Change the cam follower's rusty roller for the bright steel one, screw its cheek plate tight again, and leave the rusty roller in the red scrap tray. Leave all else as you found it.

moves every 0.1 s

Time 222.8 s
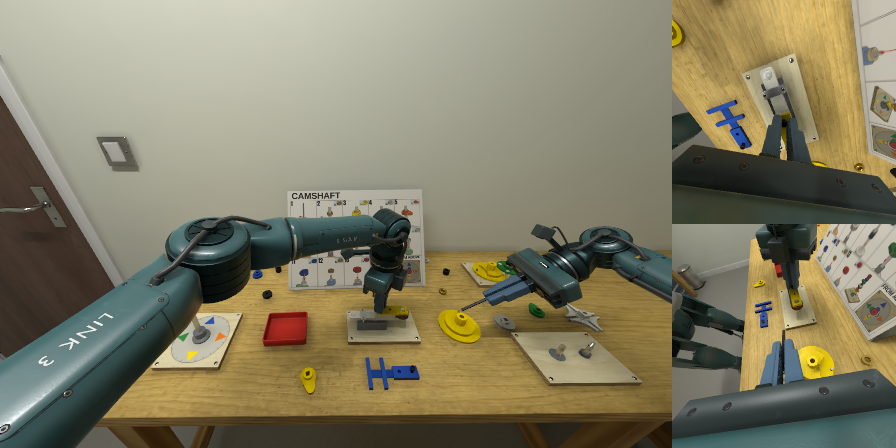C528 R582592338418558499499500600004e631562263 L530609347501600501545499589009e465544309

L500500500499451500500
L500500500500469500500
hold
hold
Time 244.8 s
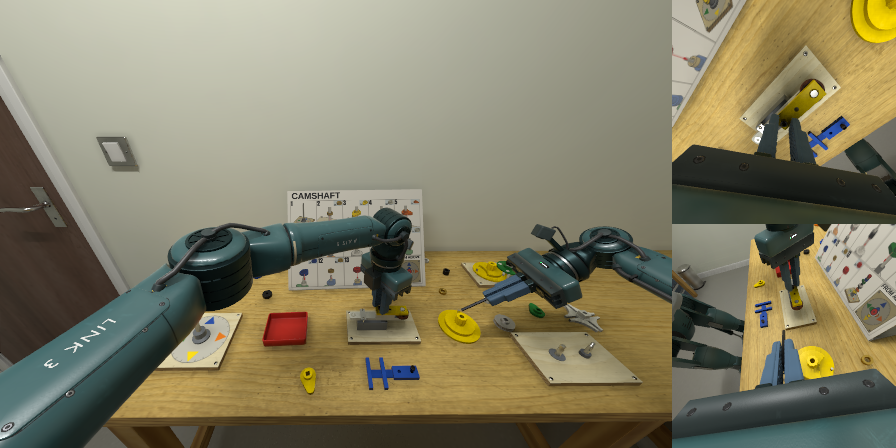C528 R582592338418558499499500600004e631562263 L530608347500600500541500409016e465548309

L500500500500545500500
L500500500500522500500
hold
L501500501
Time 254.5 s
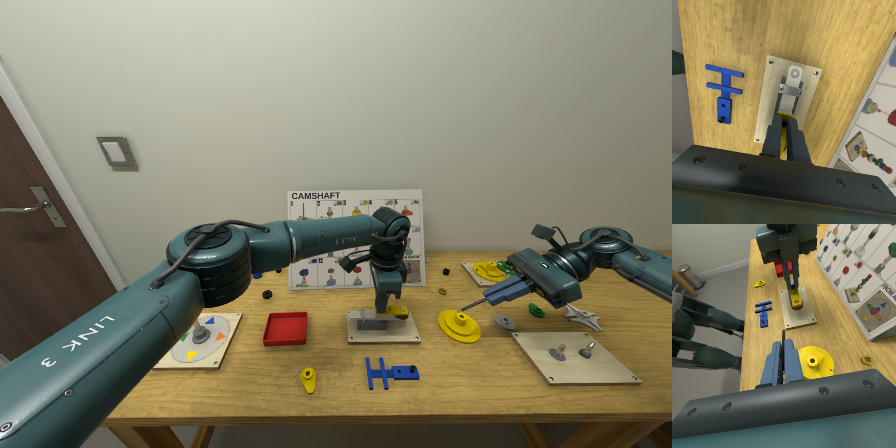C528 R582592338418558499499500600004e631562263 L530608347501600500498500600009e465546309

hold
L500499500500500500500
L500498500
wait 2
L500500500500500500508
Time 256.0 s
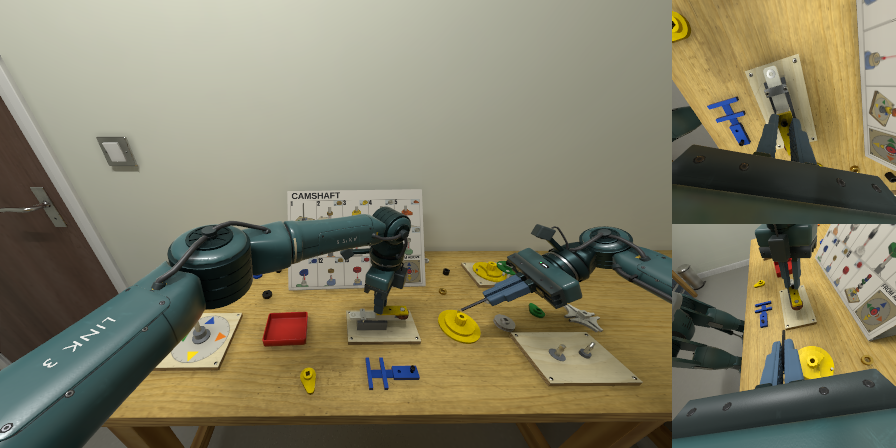C528 R582592338418558499499500600004e631562263 L530608346500600499559500581017e465547309

L500500500500559500500
L500500501501559500500
L500500501501559500500
L500500500500558500500
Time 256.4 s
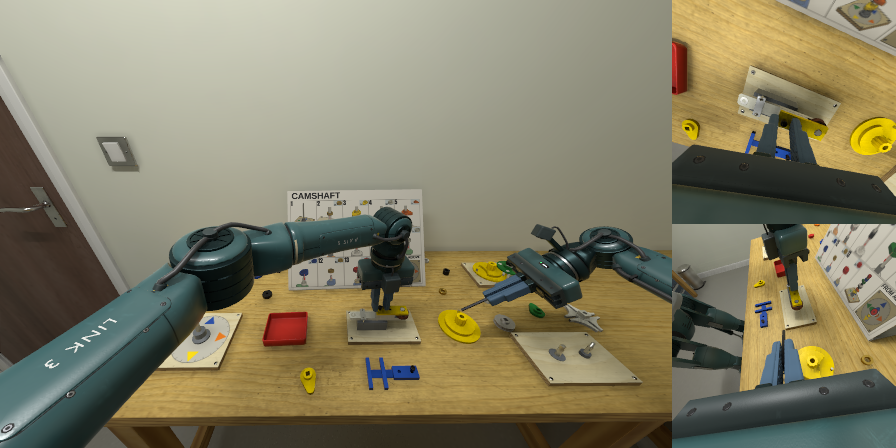C528 R582592338418558499499500600004e631562263 L529608347500600500600500504017e466547309

L500500500500559500500
L500500500500559500500
L500500500500559500500
L500500500500558500500
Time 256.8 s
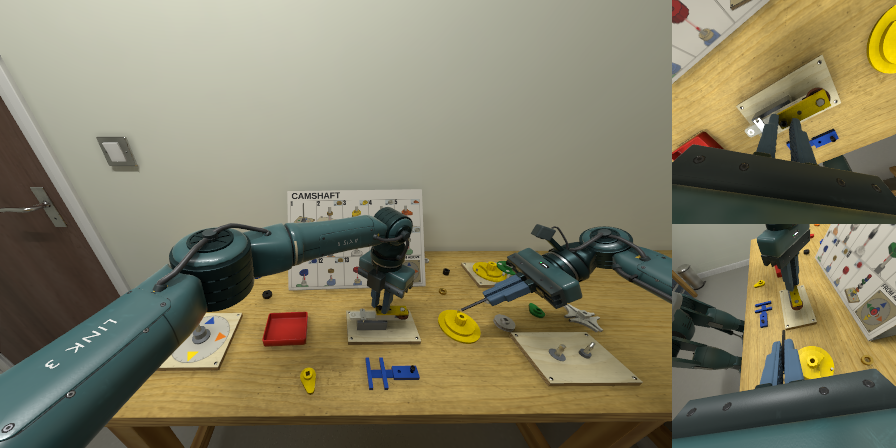C528 R582592338418558499499500600004e631562263 L530608347499600500565500424017e466548309

L500500501500558500500
L500501500500550500500
L500501500500527500500
hold
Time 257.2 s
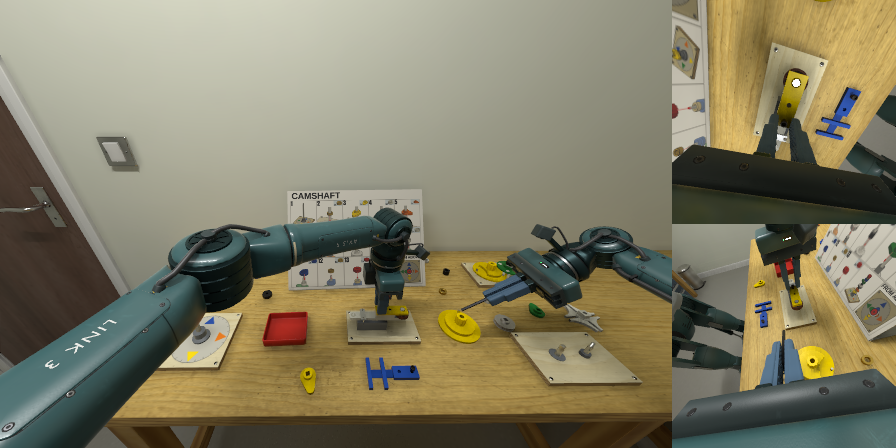C528 R582592338418558499499500600004e631562263 L530608347500600500503500400017e465548309

hold
L500500500500500500500
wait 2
L500500500500500500496
hold
L500500500500500500497
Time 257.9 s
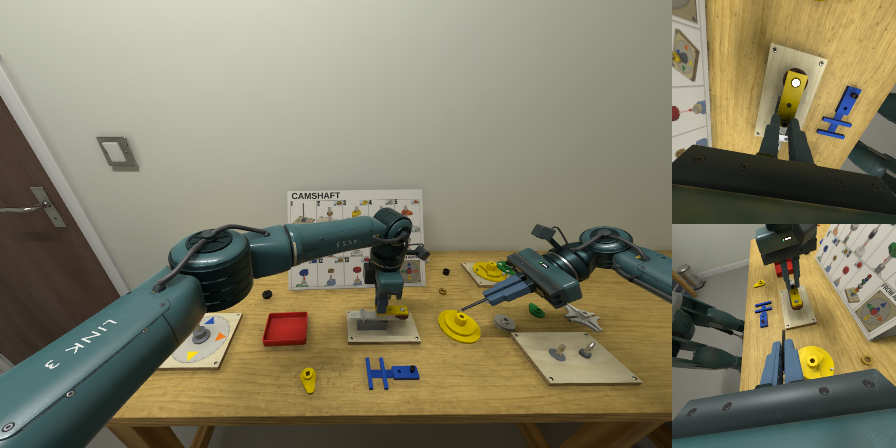C528 R582592338418558499499500600004e631562263 L530608347500600500503500400013e465548309

hold
L500500500500500500497
hold
hold
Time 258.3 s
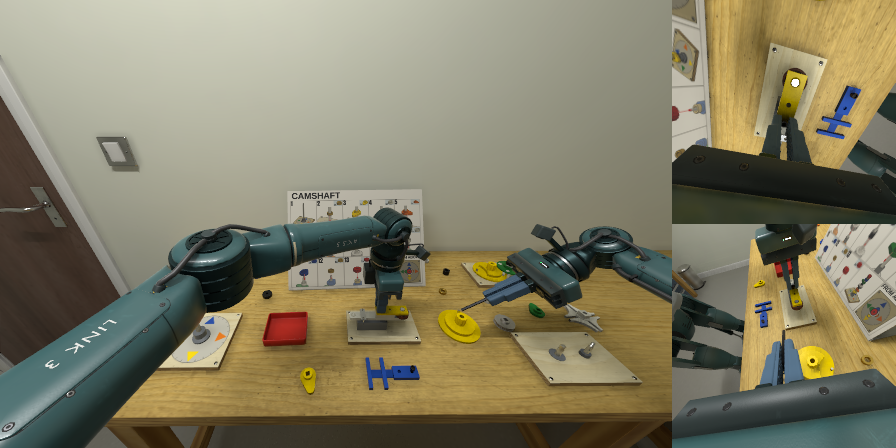C528 R582592338418558499499500600004e631562263 L530608347500600500503500400009e465548309

hold
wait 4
L500500500500491500500
L500500500500470500500
L500500500500452500500
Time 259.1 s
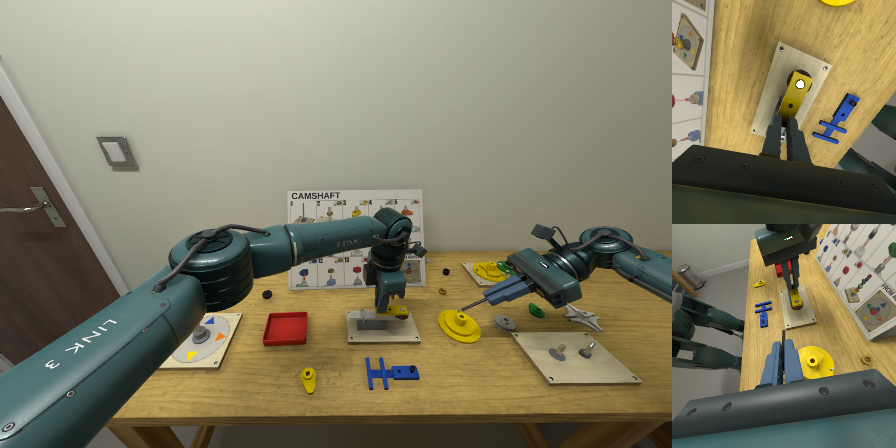C528 R582592338418558499499500600004e631562263 L530608347500600500523500403009e465548309

L500500500500446500500
L500500500500445500500
L500500500500446500500
L500500500500446500500
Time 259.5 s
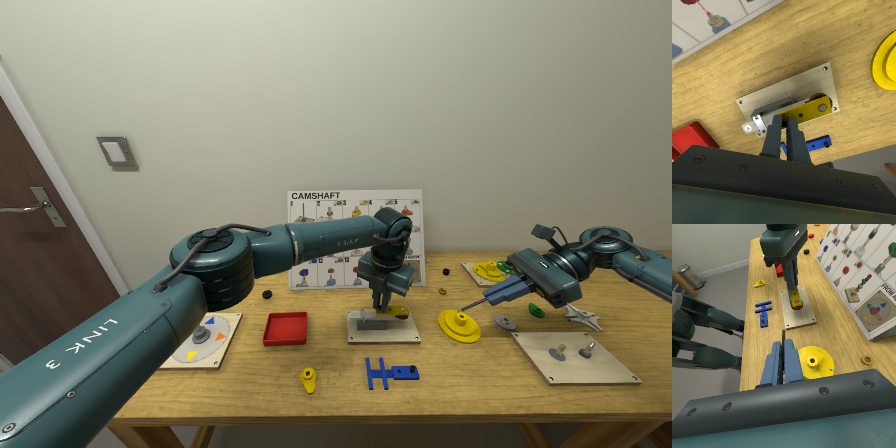C528 R582592338418558499499500600004e631562263 L530608347500600500588500452009e466548309

L500499500500446500500
L500499500500445500500
L499500500500445500500
L499500500500445500500
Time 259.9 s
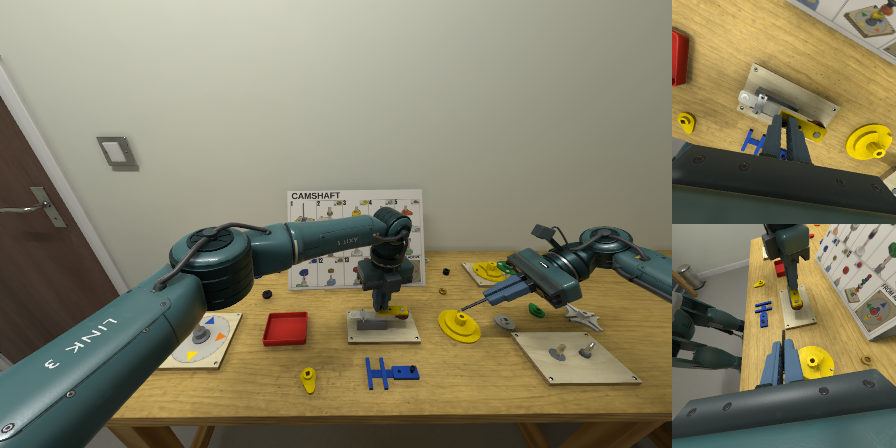C528 R582592338418558499499500600004e631562263 L529608347500600499594500533009e465548309

L500500500500446500500
L500500500500445500500
L500500500500446500500
L500500500500445500500
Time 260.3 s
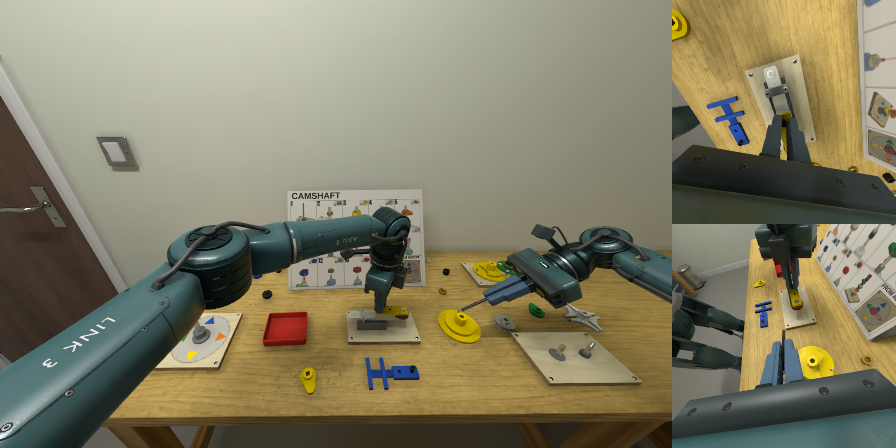C528 R582592338418558499499500600004e631562263 L530608347501600500539500592009e465547309

L500500500499454500500
L500500500499476500500
hold
hold
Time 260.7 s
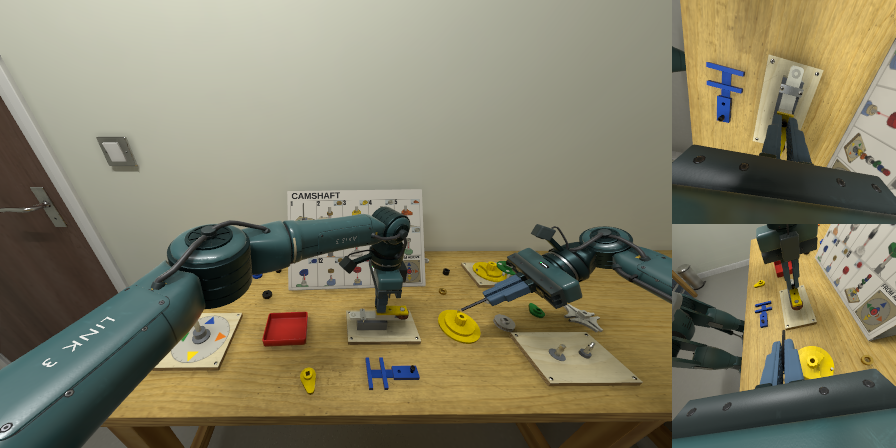C528 R582592338418558499499500600004e631562263 L530608347501600499497501600009e465547309

L500499500500500500500
L500498500
hold
hold
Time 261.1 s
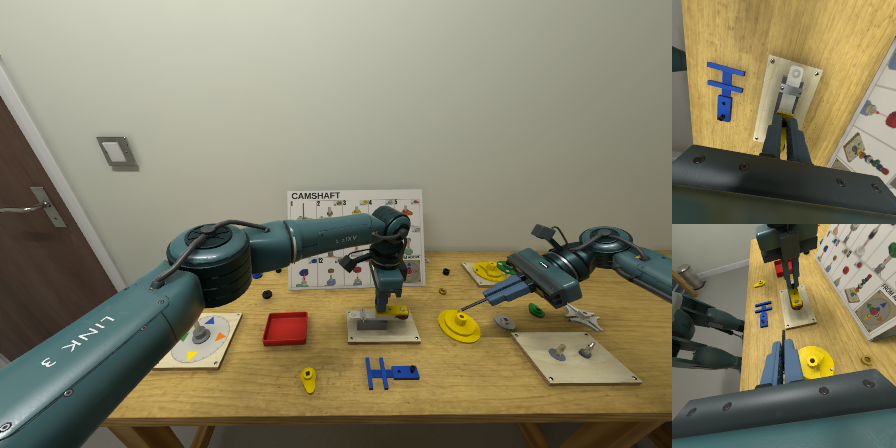C528 R582592338418558499499500600004e631562263 L530608347501600499497501600009e465546309

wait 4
L500499500
hold
hold
L500499500
hold
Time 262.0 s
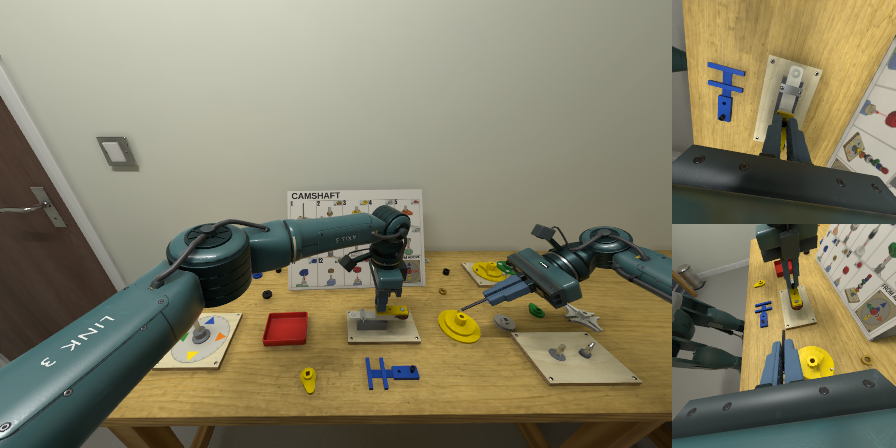C528 R582592338418558499499500600004e631562263 L530607347501600499497501600009e465546309

hold
hold
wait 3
L500492500500501500500
L500485500500502500500
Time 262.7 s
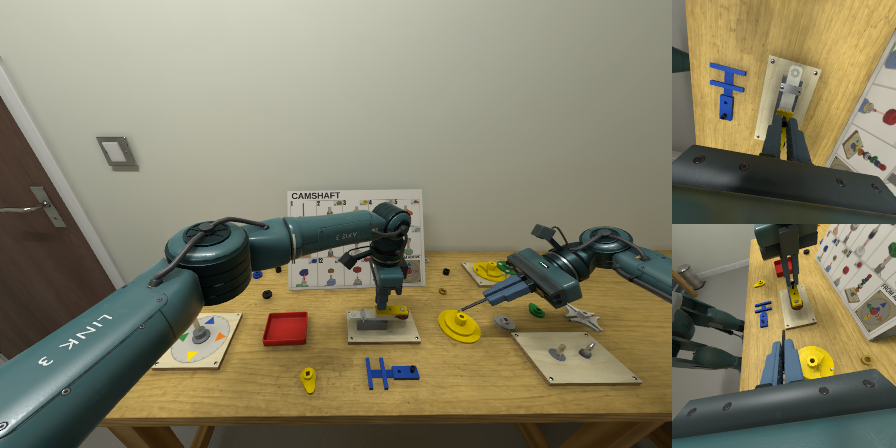C528 R582592338418558499499500600004e631562263 L530605347501600499498501600009e465546309

L500486500500505500500
L500492499500509500500
L500495499500511500500
L499496498501511501500
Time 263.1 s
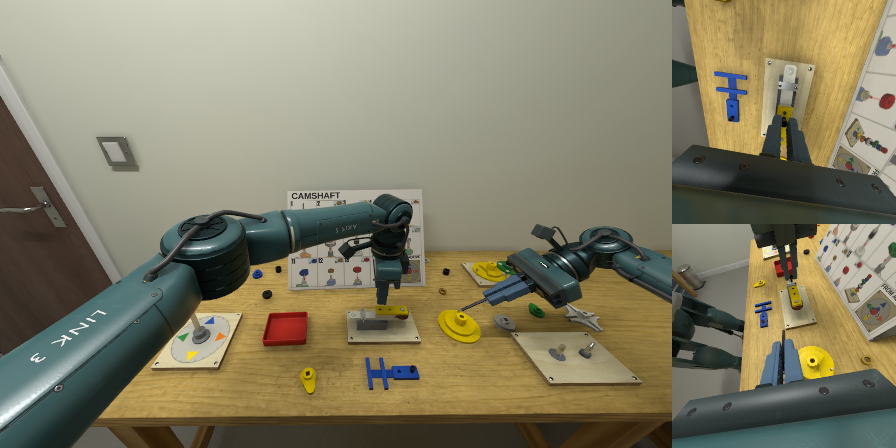C528 R582592338418558499499500600004e631562263 L530601346501600499512500599009e465543309

L499496498501512501500
L500497498500513500500
L500498497500513500500
L500500496500513500500
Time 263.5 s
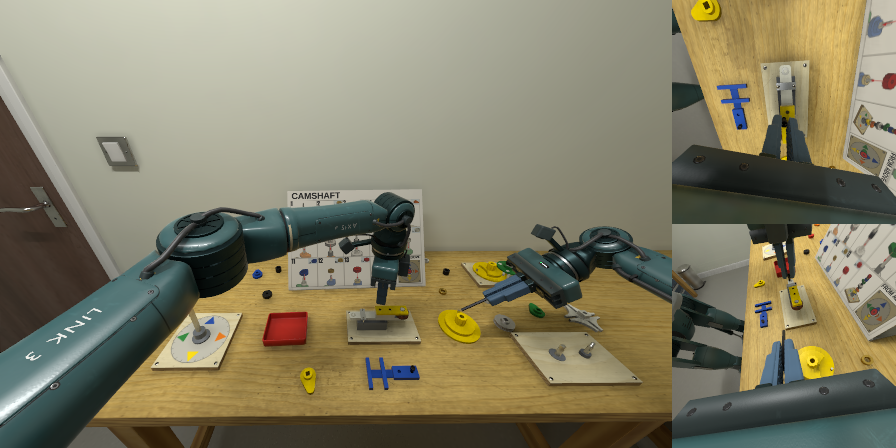C528 R582592338418558499499500600004e631562263 L529600345500600500531500595009e464542309

L501500496500514500500
L501500496500514500500
L502500495500514500500
L502501494500515500500
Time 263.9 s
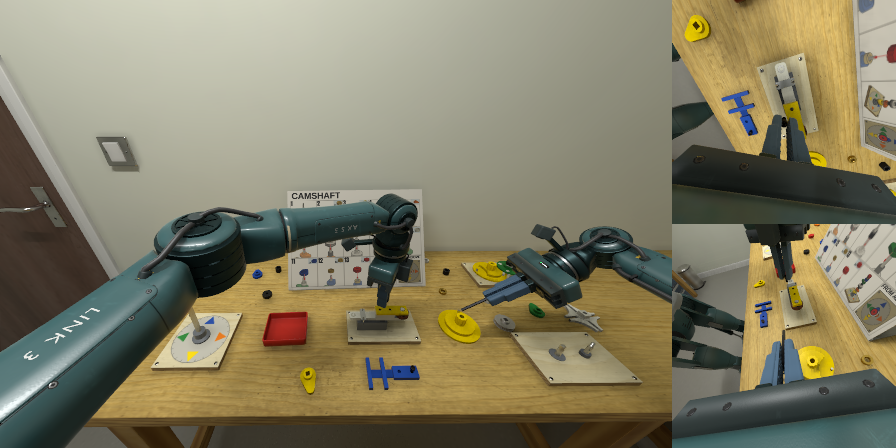C528 R582592338418558499499500600004e631562263 L530600343500600500551500586009e463542309

L502501493500516500500
L502500493500516500500
L502500493500516500500
L503500492500516500500
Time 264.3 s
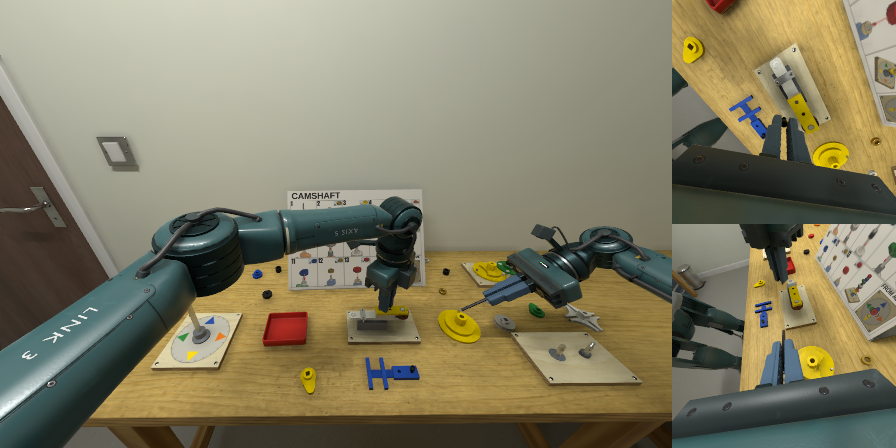C528 R582592338418558499499500600004e631562263 L531600340500600500571500571009e463542309

L503501491500517500500
L503501490500517500500
L503501491500517500500
L503500491499517500500
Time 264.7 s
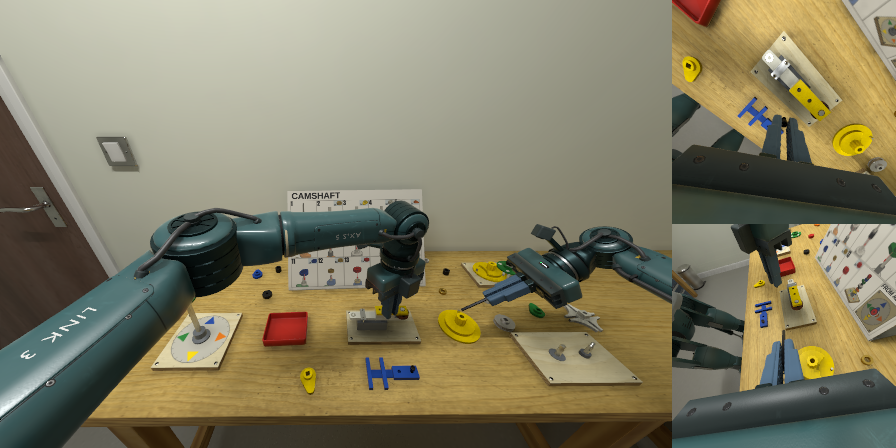C528 R582592338418558499499500600004e631562263 L532601336500600500587500550009e462542310

L502501491499517500500
L503501491500518500500
L503501492500518500500
L503501492500518500500
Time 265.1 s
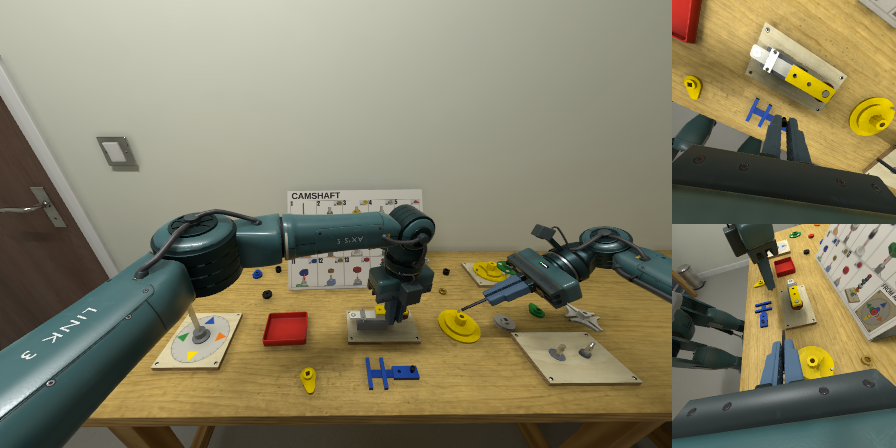C528 R582592338418558499499500600004e631562263 L533601332500600500597500524009e462543310

L502501492500518499500
L502501493500518499500
L501501494500518500500
L501502494500518500500
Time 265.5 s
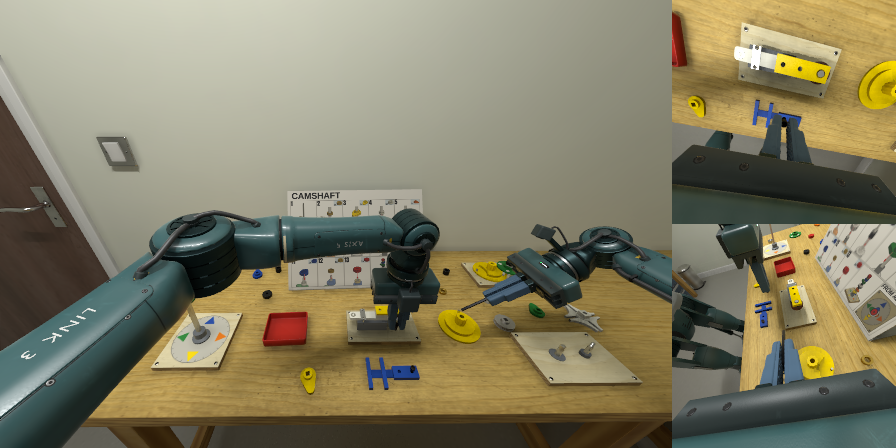C528 R582592338418558499499500600004e631562263 L534602329500600500600500496009e462543310

L501502493500518500500
L501503494500518500500
L501503495500518500500
L500502495500517500500
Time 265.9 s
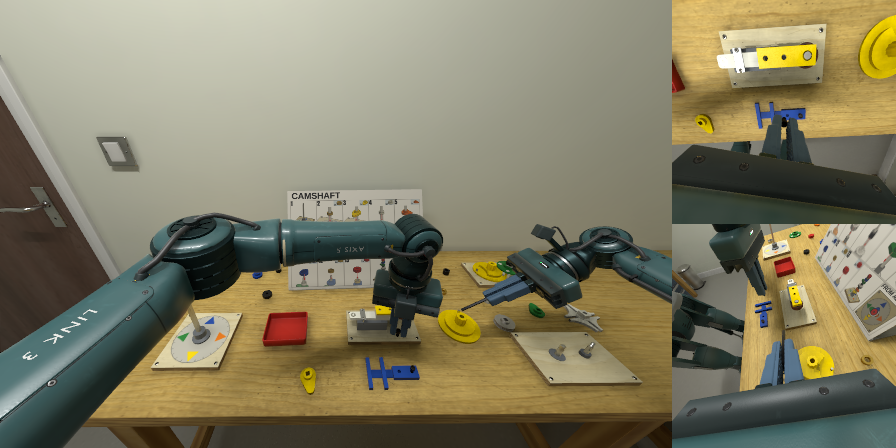C528 R582592338418558499499500600004e631562263 L534603327501600500595499469009e461544310

L500502494500517500500
L501503494500518500500
L501504494500517500500
L501504494500517500500
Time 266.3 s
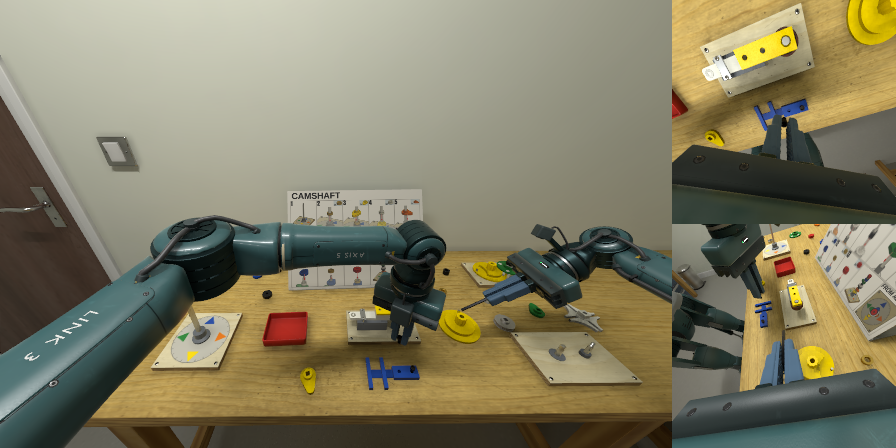C528 R582592338418558499499500600004e631562263 L535604324501600500583499444009e461545310

L501504495500517500500
L501505495500516500500
L501505495500516500500
L501505495500516500500
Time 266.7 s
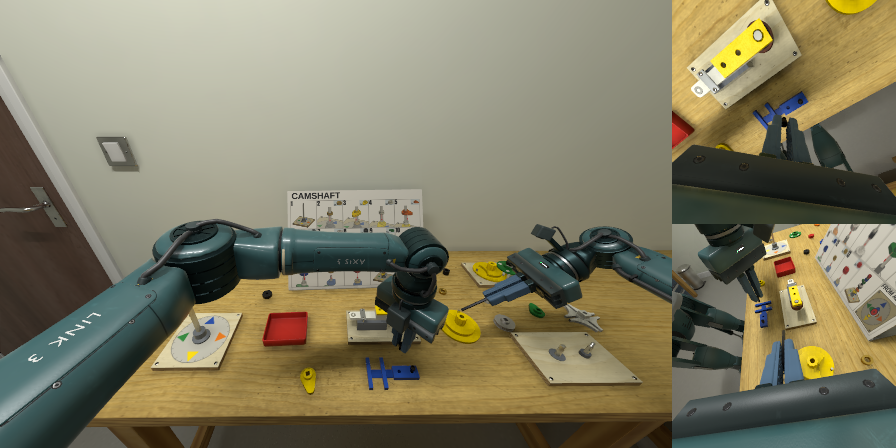C528 R582592338418558499499500600004e631562263 L535606322500600500566500425009e461546310

L501506496500516500500
L500506497500515500500
L500506497500515500500
L501506498500515500500
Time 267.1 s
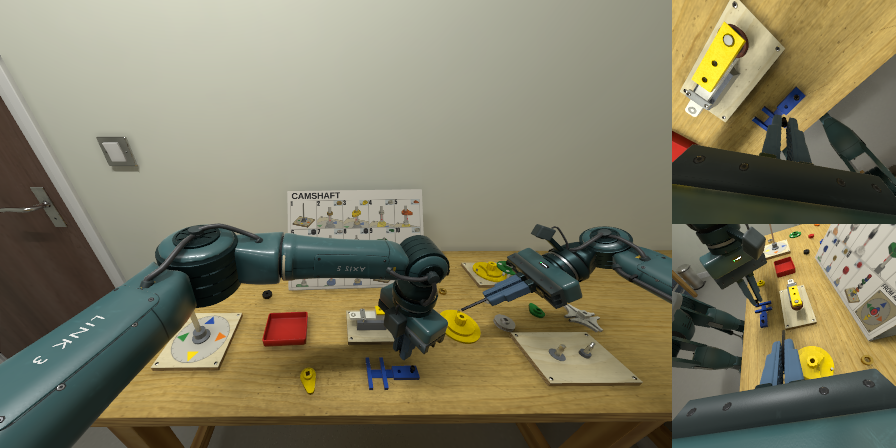C528 R582592338418558499499500600004e631562263 L535609320500600500547500412009e461547310

L501506498500514500500
L500507498500513500500
L500507499500513500500
L501506500500512500500
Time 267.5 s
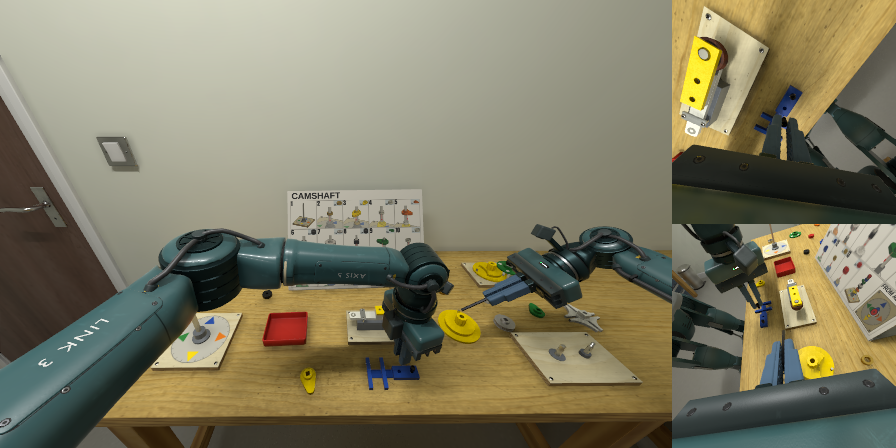C528 R582592338418558499499500600004e631562263 L536612320500600500528500404009e462549310

L502506500500512500500
L501506500500511500500
L501509501500511500500
L501512501500510500500
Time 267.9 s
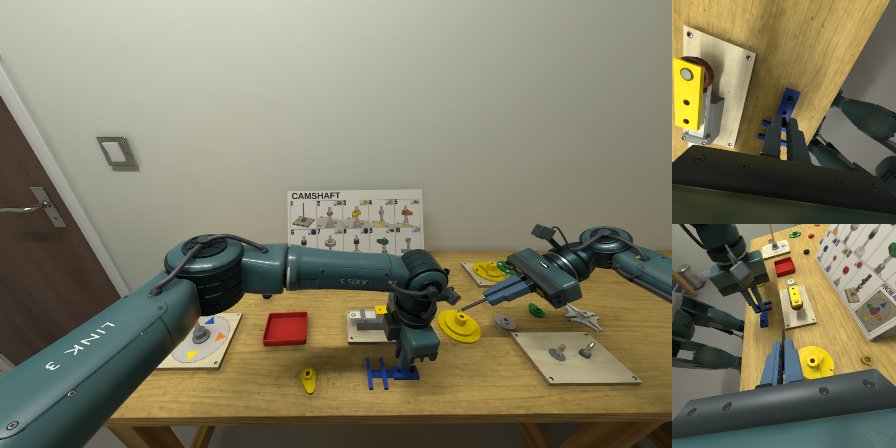C528 R582592338418558499499500600004e631562263 L536616320500600500510500401009e462551310

L501513500500509500500
L501511500500508500500
L500506500500505500500
hold
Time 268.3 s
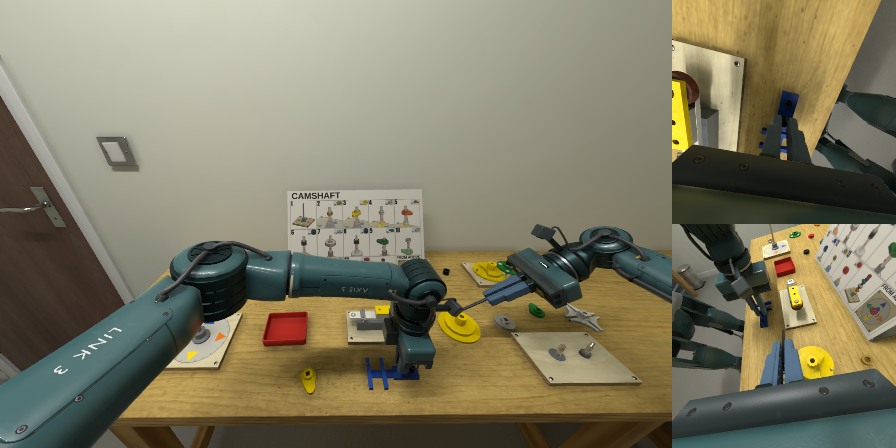C528 R582592338418558499499500600004e631562263 L537619320500600500500500400009e463553309

L500501500
hold
L500500500
L499500500
L499501499
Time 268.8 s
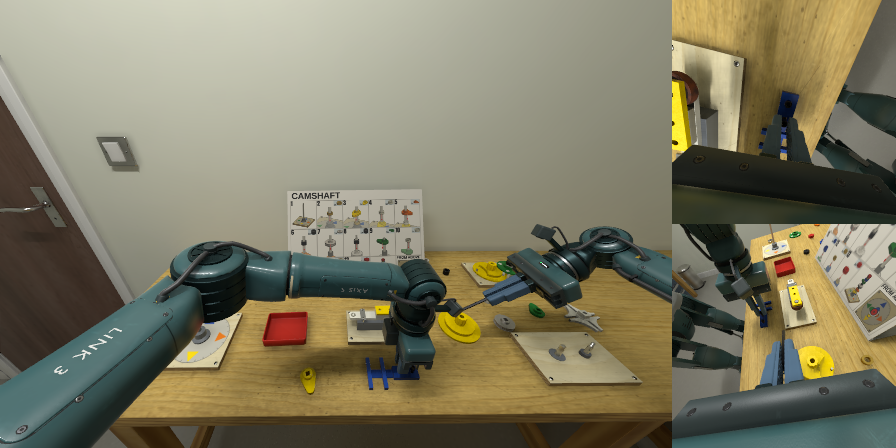C528 R582592338418558499499500600004e631562263 L537620320500600500501500400009e463553309

L499502500
L499502500
L500502500
L500503500
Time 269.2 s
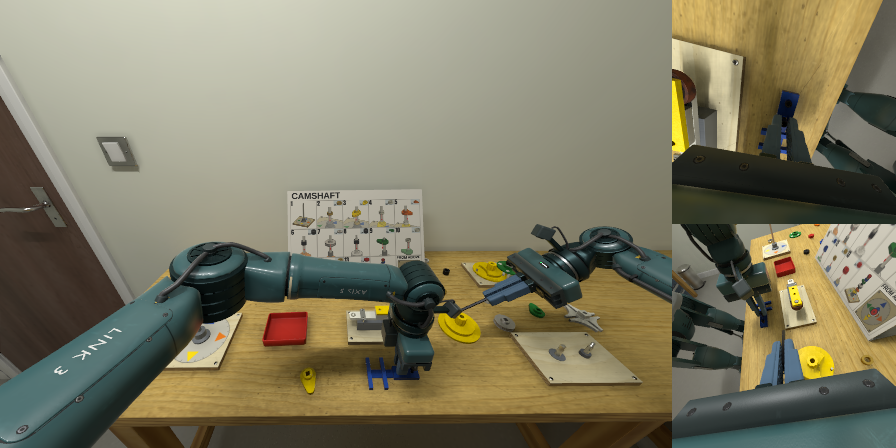C528 R582592338418558499499500600004e631562263 L536621320500600500501500400009e463554309

L500503500
L500503500
L499503500
L499503500
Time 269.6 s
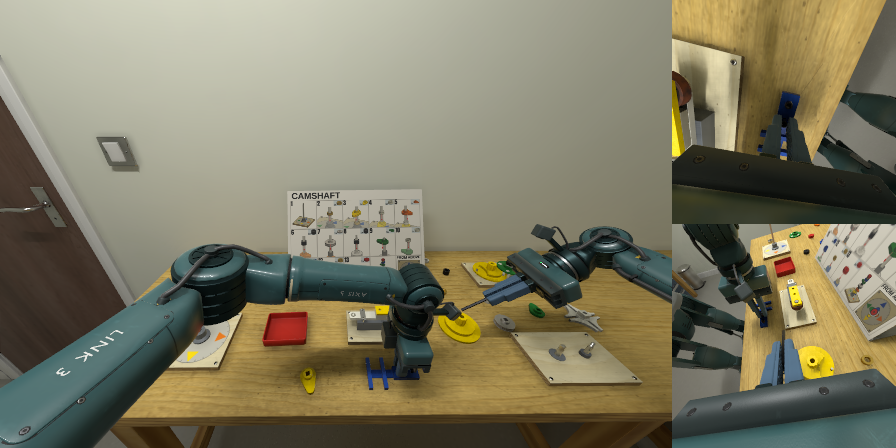C528 R582592338418558499499500600004e631562263 L536622320500600500501500400009e463554309

hold
L500500500
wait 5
L500500500500500500511
hold
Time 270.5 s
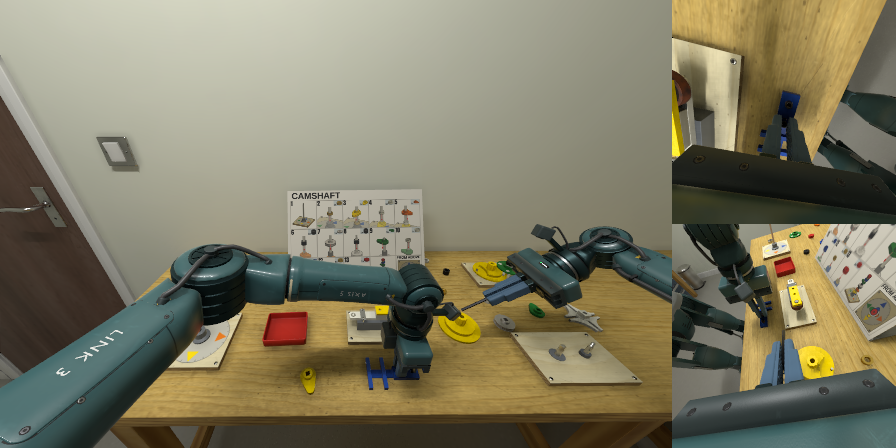C528 R582592338418558499499500600004e631562263 L536622320500600500501500400011e463554309

hold
hold
hold
hold
L500493500
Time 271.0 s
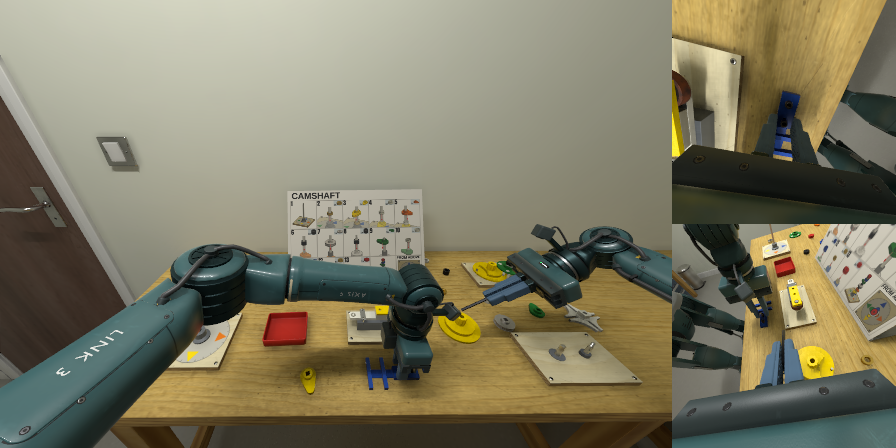C528 R582592338418558499499500600004e631562263 L536622320500600500501500400020e463554309

L500487500500500500518
L500483501
L501482502
L501480503
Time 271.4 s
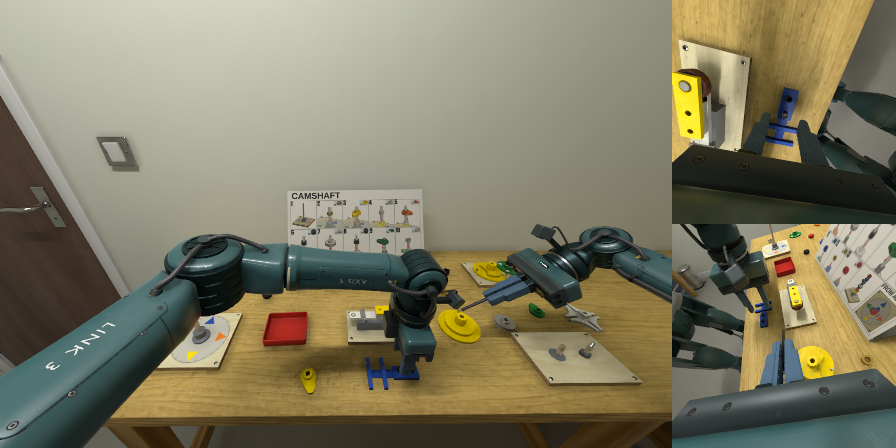C528 R582592338418558499499500600004e631562263 L536614320500600500501500400038e462551310

L500479505
L499479509
L499481513
L500486515500501500500
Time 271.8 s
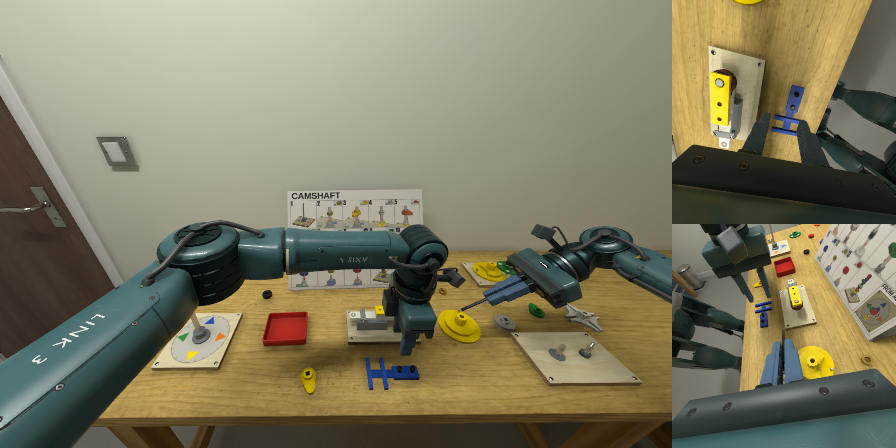C528 R582592338418558499499500600004e631562263 L536605325500600500501500400038e462546310

L501489517
L501492521
L501494525
L502496525
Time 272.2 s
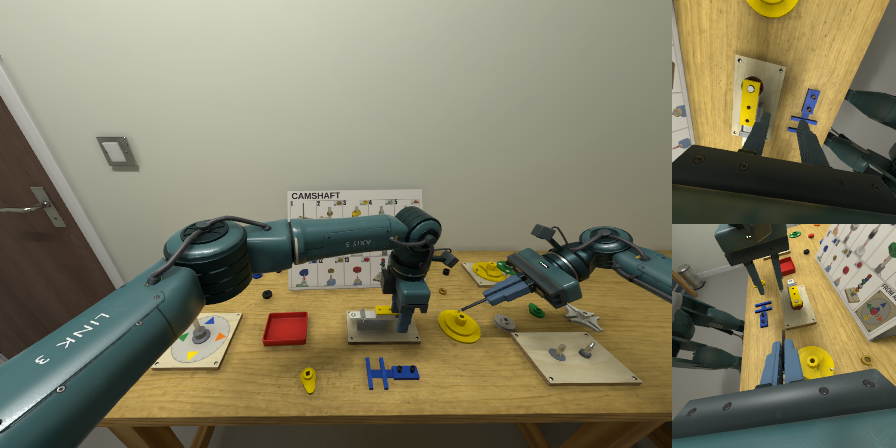C528 R582592338418558499499500600004e631562263 L537602335500600499500499400038e465545309

L503498525
L502501525
L502504523
L501509518
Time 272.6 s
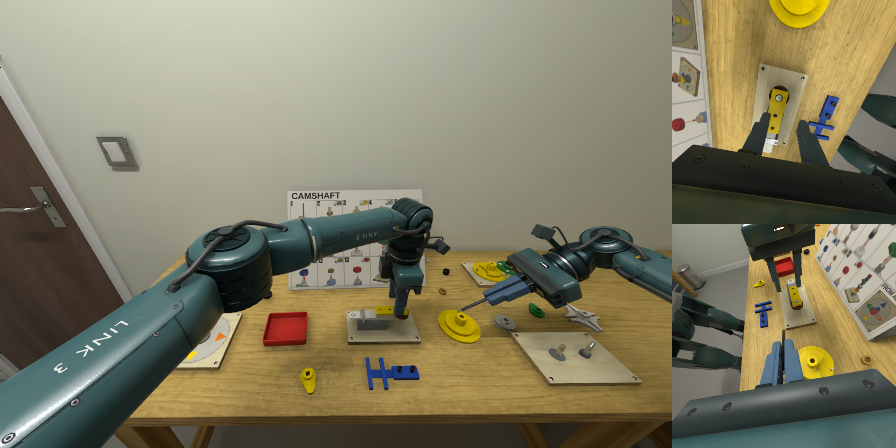C528 R582592338418558499499500600004e631562263 L538603345500600499500499400038e472546307

L501513513
L500513507
L499511502
L499507500
